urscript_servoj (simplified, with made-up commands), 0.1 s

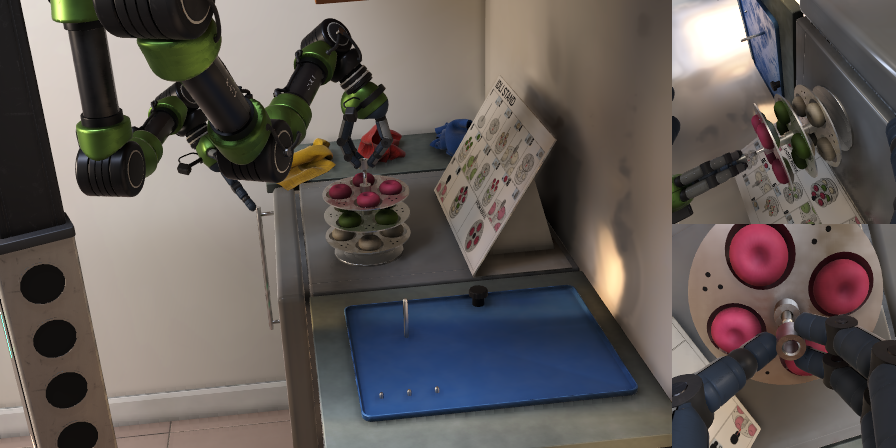R joints -43 32 78 -40 -104 -107, 541 120 1050, -3 1 -100, -74 67 3, 9, tips 0 -12 146, 12 15 147, -12 13 146. L joints 52 -9 107 34 -106 -136, 345 299 985, 18 -92 -35, 30 39 -87, 126, tips 0 75 145, 12 -74 147, -12 -74 147. Torso joints 747. Base. Camera -230 -1378 1704, 38 82 -42, 89 -45 -7
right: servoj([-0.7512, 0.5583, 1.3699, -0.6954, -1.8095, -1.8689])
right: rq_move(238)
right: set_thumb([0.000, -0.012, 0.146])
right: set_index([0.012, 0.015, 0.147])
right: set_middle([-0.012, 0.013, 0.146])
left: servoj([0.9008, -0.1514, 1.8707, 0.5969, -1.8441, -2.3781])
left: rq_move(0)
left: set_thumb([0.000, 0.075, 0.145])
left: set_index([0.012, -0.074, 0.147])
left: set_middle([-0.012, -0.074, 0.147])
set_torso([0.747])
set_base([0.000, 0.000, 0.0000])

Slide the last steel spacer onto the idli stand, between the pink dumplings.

right: servoj([-0.7495, 0.5548, 1.3659, -0.6939, -1.8030, -1.8651])
right: rq_move(255)
right: set_thumb([0.000, -0.008, 0.144])
right: set_index([0.012, 0.010, 0.145])
right: set_middle([-0.012, 0.010, 0.145])
set_base([0.000, 0.000, 0.0001])
